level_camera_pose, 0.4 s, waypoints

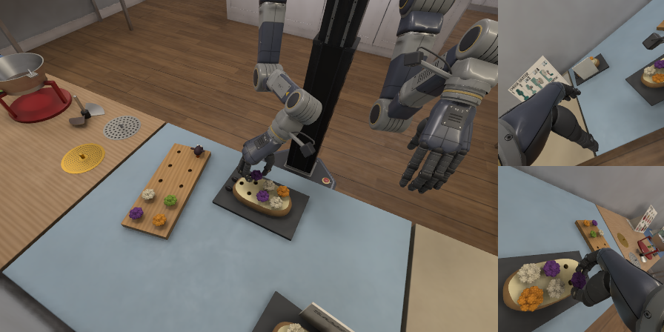R 35 573 431, 0 100 0, -95 0 -30, 31, tips 15 23 124, 24 69 125, 6 69 125, -10 42 56, -22 42 51. L 352 394 333, 0 100 0, 45 0 89, 96, tips 15 12 123, 21 -106 124, 4 -106 125, -13 -107 122, -28 -104 102. Base. Camera 663, 2 78 63, 100 -2 0
R509643358500600500405500470031t500500500i500500500m500500500r500500500l500500500 L588599333500600500545500589096t500500500i500500500m500500500r500500500l500500500 B500500500

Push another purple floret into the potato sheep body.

R509645358500600500405500470016t502514497i499492498m500494498r500500501l501499501
